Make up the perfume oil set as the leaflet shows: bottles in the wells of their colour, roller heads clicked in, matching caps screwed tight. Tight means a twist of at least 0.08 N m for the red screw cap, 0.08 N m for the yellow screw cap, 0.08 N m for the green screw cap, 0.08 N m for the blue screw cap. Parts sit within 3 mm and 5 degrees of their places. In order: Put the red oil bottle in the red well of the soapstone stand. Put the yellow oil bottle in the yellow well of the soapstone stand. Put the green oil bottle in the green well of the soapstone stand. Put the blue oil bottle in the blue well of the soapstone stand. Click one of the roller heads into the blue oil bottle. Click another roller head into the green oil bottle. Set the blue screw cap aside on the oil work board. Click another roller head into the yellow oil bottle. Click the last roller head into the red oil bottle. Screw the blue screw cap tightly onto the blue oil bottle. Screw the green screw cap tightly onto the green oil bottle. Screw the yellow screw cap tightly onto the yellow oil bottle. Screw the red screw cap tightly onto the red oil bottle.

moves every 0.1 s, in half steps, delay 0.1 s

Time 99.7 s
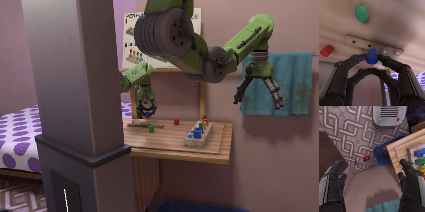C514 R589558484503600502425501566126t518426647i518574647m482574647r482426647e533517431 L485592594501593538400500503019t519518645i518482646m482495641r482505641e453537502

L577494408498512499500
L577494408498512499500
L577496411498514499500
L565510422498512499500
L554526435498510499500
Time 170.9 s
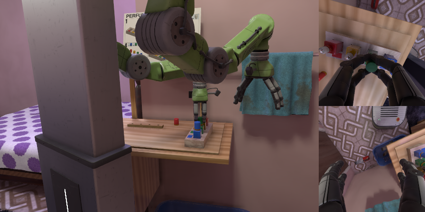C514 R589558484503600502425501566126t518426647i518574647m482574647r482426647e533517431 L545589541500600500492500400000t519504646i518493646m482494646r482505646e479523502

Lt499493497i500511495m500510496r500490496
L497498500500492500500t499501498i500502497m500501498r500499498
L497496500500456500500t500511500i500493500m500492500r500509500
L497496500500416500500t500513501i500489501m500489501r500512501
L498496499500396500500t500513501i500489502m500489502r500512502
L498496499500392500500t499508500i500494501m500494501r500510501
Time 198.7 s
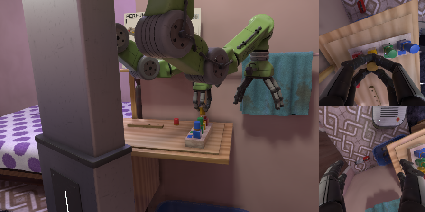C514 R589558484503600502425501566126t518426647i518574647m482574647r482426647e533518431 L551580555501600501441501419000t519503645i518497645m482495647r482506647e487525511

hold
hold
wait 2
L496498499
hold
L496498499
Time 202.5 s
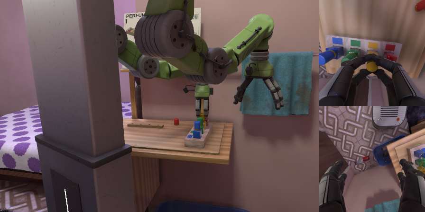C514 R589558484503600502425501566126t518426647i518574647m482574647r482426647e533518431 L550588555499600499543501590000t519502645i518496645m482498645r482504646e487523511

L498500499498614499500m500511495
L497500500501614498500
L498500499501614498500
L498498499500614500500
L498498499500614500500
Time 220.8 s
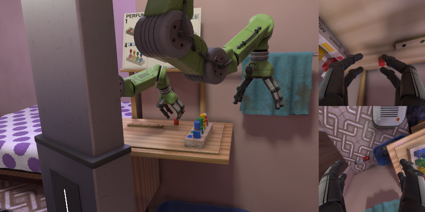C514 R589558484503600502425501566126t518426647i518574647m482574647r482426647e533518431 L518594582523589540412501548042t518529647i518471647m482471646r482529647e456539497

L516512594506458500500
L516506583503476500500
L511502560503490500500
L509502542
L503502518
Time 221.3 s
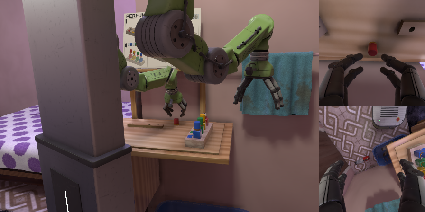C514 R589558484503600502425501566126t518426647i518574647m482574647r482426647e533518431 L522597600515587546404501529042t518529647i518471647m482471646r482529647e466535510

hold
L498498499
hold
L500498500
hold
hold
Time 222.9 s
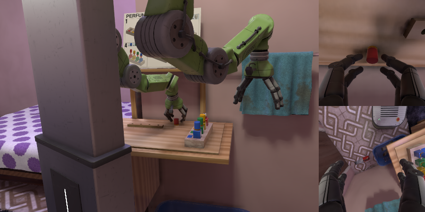C514 R589558484503600502425501566126t518426647i518574647m482574647r482426647e533518431 L523604603515587546404501529041t518528646i518472647m482471646r482529647e468533514

Lt500488500i500512500m500512500r500488500
Lt500488500i500512500m500512500r500487500
Lt500497499i500505499m500504499r500495499
Lt500488494i500518492m500515493r500483492
Lt500478489i500532483m500527485r500472484
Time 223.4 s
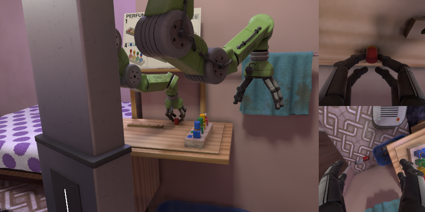C514 R589558484503600502425501566126t518426647i518574647m482574647r482426647e533518431 L523604603515587546404501529022t518519646i518481647m482486645r482513645e468533514

Lt500473486i500537479m500531482r500469481
L498498499m500522487r500479487
Lt501473486i500538479m500523487r500478487
Lt501473487
hold
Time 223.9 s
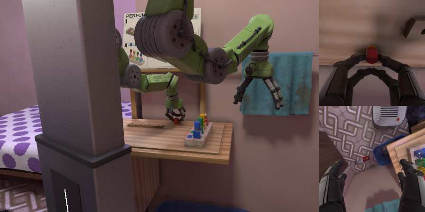C514 R589558484503600502425501566126t518426647i518574647m482574647r482426647e533518431 L522605603515587546404501529019t519517645i518482646m482494641r482504641e468533514

hold
L504488493
L512474486
L529460472
L544452459
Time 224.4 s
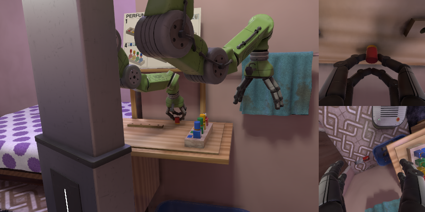C514 R589558484503600502425501566126t518426647i518574647m482574647r482426647e533518431 L524601601515587547404501529019t519517645i518482646m482494641r482504641e468533513

L557444449
L565442443
L567438441
L567438441
L568440440
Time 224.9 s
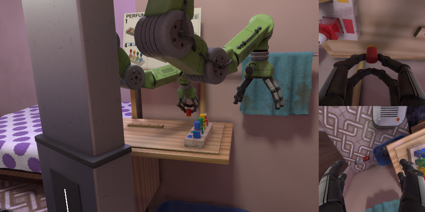C514 R589558484503600502425501566126t518426647i518574647m482574647r482426647e533518431 L541585585515587547404501529019t519517645i518482646m482494641r482504641e473533507

L568444440499498502500
L560458446
L551474457
L533496471
L517510483
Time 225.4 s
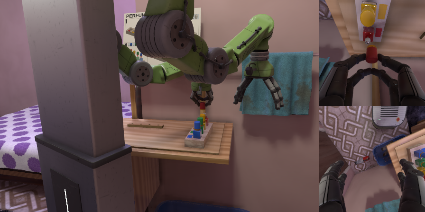C514 R589558484503600502425501566126t518426647i518574647m482574647r482426647e533518431 L556577573513587547404500528019t519517645i518482646m482494641r482504641e481529505

L505512491
L500504497
hold
Lt499474487i501538479
Li501538479
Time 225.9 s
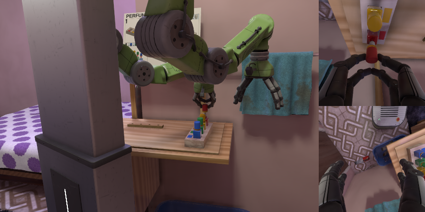C514 R589558484503600502425501566126t518426647i518574647m482574647r482426647e533518431 L556578572513588546404500528019t519517645i518482646m482494641r482504641e482529504

Li501538479
Li501538479
Li501538479
Li501538479
L498504499i501538479
L500512500i501538479
L500516500i501538479
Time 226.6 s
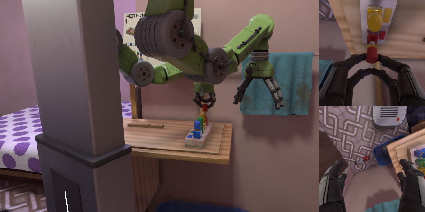C514 R589558484503600502425501566126t518426647i518574647m482574647r482426647e533518431 L556579572513588546404500528019t518517645i518482646m482494641r482504641e482529504

L499518502i501538479
L496520499i501538479
L496520499i501538479
L497516500
L497512500
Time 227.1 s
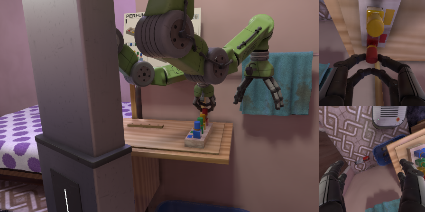C514 R589558484503600502425501566126t518426647i518574647m482574647r482426647e533518431 L556585572513588546404500528019t518517645i518482646m482494641r482504641e482530504

hold
L498502499
hold
hold
Lt501480491i501530486m500518490r500482490
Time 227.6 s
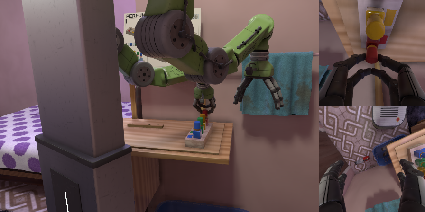C514 R589558484503600502425501566126t518426647i518574647m482574647r482426647e533518431 L556586572514588546404500528019t518517645i518482646m482494641r482504641e482530504

Lt500493497i500511496m500506497r500494497
Lt500501500i500500501m500499500r500501500
Li500499500
Lt500501500i500498500m500499500r500501500
Lt500501500m500498500r500502500
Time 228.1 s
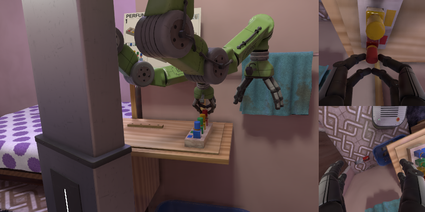C514 R589558484503600502425501566126t518426647i518574647m482574647r482426647e533518431 L556586572513588546404500528024t518519646i518480646m482492642r482506642e482530504

Lt500506500i500495500m500492501r500508501
Lt500507500i500494500m500487503r500514503
Lt500505501i500496501m500487504r500515504
Li500498500m500490503r500511503
Li500499500m500494502r500507502
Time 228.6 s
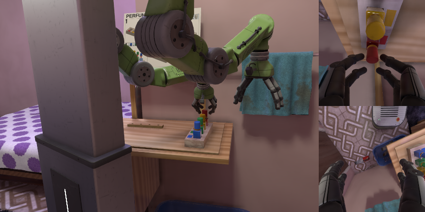C514 R589558484503600502425501566126t518426647i518574647m482574647r482426647e533518431 L556586572514588546404500528036t518526647i518474647m482478646r482522645e482530504

Lm500496501r500504501
hold
hold
L495504493470482503500t501498500i500501500m500501500r500499500
L494508489442462508500t501492498i500510498m500511498r500490498
L498500487431436503500t500498500i500502500m500502500r500498500
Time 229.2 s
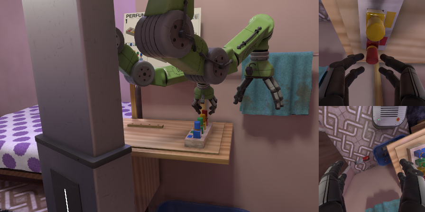C514 R589558484503600502425501566126t518426647i518574647m482574647r482426647e533518431 L556587571509593536402501520035t518525647i518474646m482475646r482525646e488524510

L496498486435416496500t500496499i500505499m500505499r500496499
L496494489457398492500t500488497i500516495m500516495r500484495
L495494493481390494500t500498500i500503500m500504500r500497500
L495494496496398499500t500504502i500495502m500494502r500505502
L497496497498416499500t500507502
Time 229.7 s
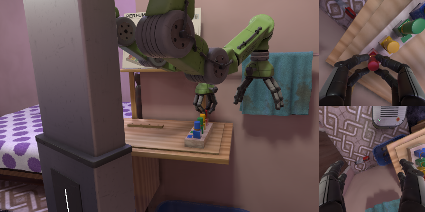C514 R589558484503600502425501566126t518426647i518574647m482574647r482426647e533518431 L556587569500600501419501441015t519516645i518486644m482487644r482514644e495514521

L498496499500450500500
L498500499500482500500
hold
hold
hold
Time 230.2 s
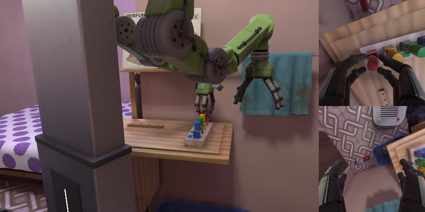C514 R589558484503600502425501566126t518426647i518574647m482574647r482426647e533518431 L556587569500600500440500420027t519522646i518478646m482478647r482521646e495514522

hold
hold
hold
L497496497t500499500i500502500m500502500r500498500
L495496496t500495499i500507498m500507498r500493498
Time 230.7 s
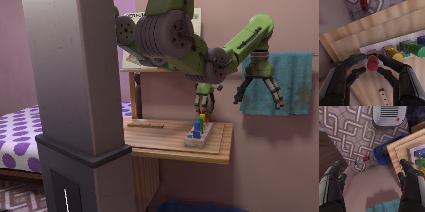C514 R589558484503600502425501566126t518426647i518574647m482574647r482426647e533518431 L556587569500600500440501420027t519522646i518478646m482478647r482521646e495514521

Lt500495500i500505500m500505500r500496500
Lt500496500i500504500m500504500r500496500
L496496499t500496501i500503501m500503501r500498501
Lt500496500i500504500m500504500r500496500
Lt500495500i500504500m500505500r500496500
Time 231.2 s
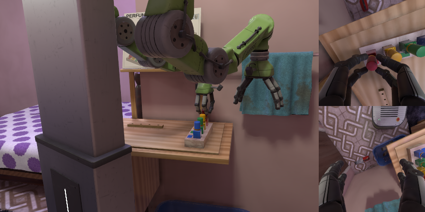C514 R589558484503600502425501566126t518426647i518574647m482574647r482426647e533518431 L555587568500600500440501420014t519515647i518485646m482485647r482516646e494515521

Lt500495500i500504500m500505500r500496500
Lt500495500i500504500m500505500r500496500
Lt500495500i500504500m500505500r500496500
Lt500495500i500504500m500505500r500496500
L497498497500506500500i500504500m500505500r500496500
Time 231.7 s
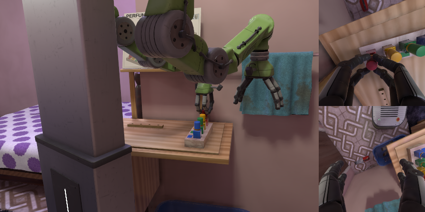C514 R589558484503600502425501566126t518426647i518574647m482574647r482426647e533518431 L555587568500600500440501420002t519508647i518490646m482491647r482510646e494515521

L497500497500544500500i500505500r500495500
L497502497500588500500t500497499i500503499m500505498r500497499
L497502497500610500500t500493497i500510496m500510496r500491496
L497502497500614500500t500489495i500515493m500515493r500486493
L497500497500614500500
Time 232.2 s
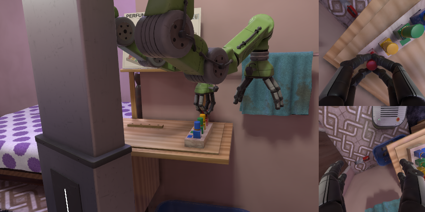C514 R589558484503600502425501566126t518426647i518574647m482574647r482426647e533518431 L555587568501600500405501469000t519504647i518492647m482495646r482507646e494514521

L498500499500616500500
L498500499500616500500
L498500499500616500500
L497500497500616500500r500488495
L497500497500614500500
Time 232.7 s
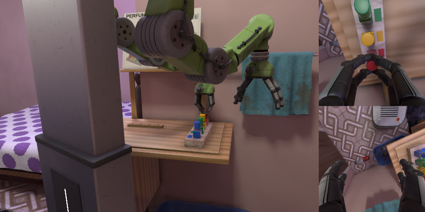C514 R589558484503600502425501566126t518426647i518574647m482574647r482426647e533518431 L555587568501600500425501566000t520502645i518495646m482498645r482505645e495513521

L496500499500614500500
L496500499500616500500
L497500500500614500500m500510495
L498500499501614498500t499494497r500489495
L497500497501616498500
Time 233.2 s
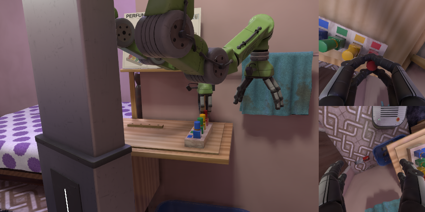C514 R589558484503600502425501566126t518426647i518574647m482574647r482426647e533518431 L555587568500600499517501599000t520501645i518494646m482498645r482505646e495512522

L497500497500616500500
L497498500500614500500t499493497r500488494
L497498500500614500500
L498500499501616498500i500511495
L497500497501614498500t499495497i500510495m500508496r500490495
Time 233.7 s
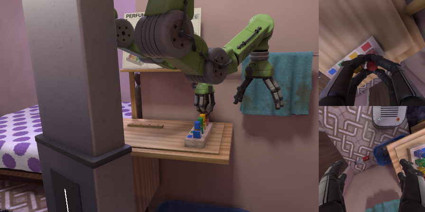C514 R589558484503600502425501566126t518426647i518574647m482574647r482426647e533518431 L555588568499600499593501536000t519502646i518495646m482498645r482506646e495510522

L497500497500614500500
L498500499500614500500t499494497i500511495m500510496r500489495
L500500497500616500500t499493497i500512495m500511495r500487495
L497500497500616500500
L497500497500614500500t499495497i500511495m500508496r500490495
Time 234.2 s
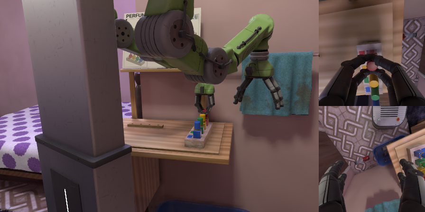C514 R589558484503600502425501566126t518426647i518574647m482574647r482426647e533518431 L555588569499600500585501447000t519502646i518495646m482499645r482506646e496508522

L496500499500614500500t499497498i500508496m500506497r500492496
L497500497500614500500t499496498i500509496m500507497r500491496
L498498499498608499500t499493497i500513494m500511495r500487494
L498498499498570499500
L498500499501528498500t499495497i500510495m500508496r500490495
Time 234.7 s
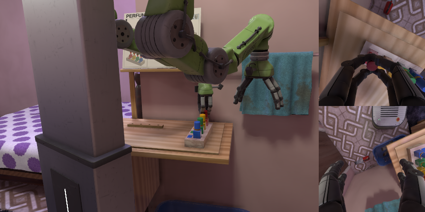C514 R589558484503600502425501566126t518426647i518574647m482574647r482426647e533518431 L555588568500600500493500400000t519502646i518495646m482499646r482506646e496506522

Lt499496498i500508496m500507497r500491496
L497498497500500500500t499495497i500510495m500508496r500490495
Lt499493496i500512494m500510494r500487494
Lt499493497m500510495
Lt499493497m500510495
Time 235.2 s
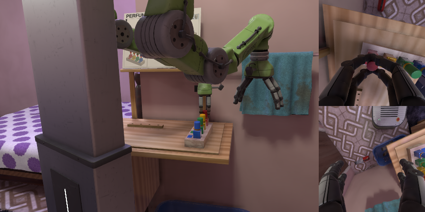C514 R589558484503600502425501566126t518426647i518574647m482574647r482426647e533518431 L555588568500600500488500401000t519502645i518495646m482499645r482506646e496506522

L498498499500498500500t499498498i500506496m500504497r500493496
L498498499500490500500t499509500i500495500m500493500r500504499
L497496497501452498500t499515501i500488501m500485501r500512500
L498494499501412498500t499516502i500486502m500483502r500514501
L497494497500390500500t500511502i500487502m500485502
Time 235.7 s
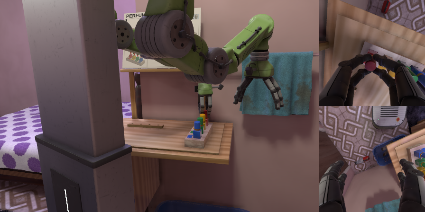C514 R589558484503600502425501566126t518426647i518574647m482574647r482426647e533518431 L555588568500600501520501402012t518515646i518487646m482487646r482514646e495507522

L498496499500384500500t500503500i500490501m500489501r500504501
L497496500500384500500i500492501
L496496499500386500500m500499500
L496496499500384500500i500502500m500504500
L497498497500384500500i500504500
